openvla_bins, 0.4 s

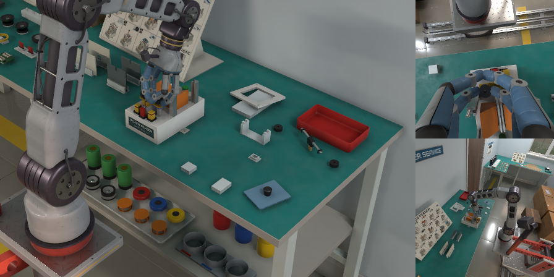R -143 -108 1785, -29 89 34, -68 -45 58, 0, tips 18 -7 143, 18 3 141, -18 17 146, -18 -17 146. Base. Camera 1100, 2 -80 -59

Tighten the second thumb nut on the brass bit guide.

126 126 130 127 168 158 0 128 128 128 128 128 128 128 128 128 128 128 128 128 128 128
